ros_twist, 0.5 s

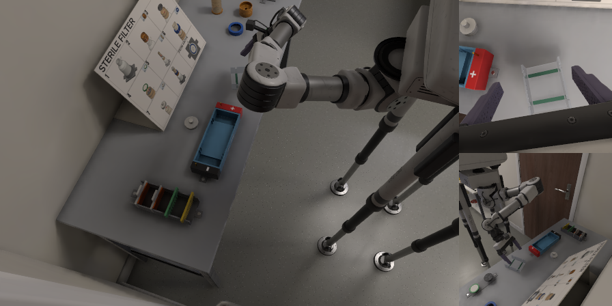R 654 -109 894, 56 23 -80, 37 -93 -1, 103. Base. Camera 424 632 1778, 18 -41 -89, -95 -32 -4

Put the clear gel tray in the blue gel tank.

twist: {linear: {x: 0.005, y: -0.010, z: -0.035}, angular: {x: 0.00, y: 0.00, z: 0.02}}
gripper: {position: 0.103}
cmd_vel: {linear: {x: 0.000, y: 0.000}, angular: {z: 0.000}}
